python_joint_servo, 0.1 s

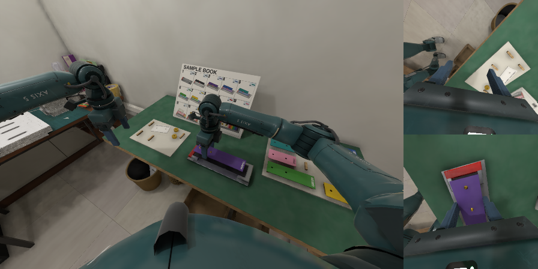R joints 66 27 -70 95 -111 100 11, 466 -96 937, 0 0 -100, 79 -61 0, 54. L joints 94 43 -91 88 -87 92 -53, 515 224 1032, 0 0 -100, 99 -14 0, 80. Torso joints 435. Base. Camera 111 -13 1368, 72 -11 -68, -16 -99 0
right.servo_j([1.156, 0.465, -1.226, 1.659, -1.930, 1.744, 0.184])
right.gripper.move(0.054)
left.servo_j([1.642, 0.746, -1.581, 1.541, -1.519, 1.605, -0.919])
left.gripper.move(0.080)
torso.move(0.435)
base.move(0.000, 0.000, 0.000)

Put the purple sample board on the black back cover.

right.servo_j([1.146, 0.466, -1.234, 1.652, -1.940, 1.729, 0.178])
right.gripper.move(0.044)
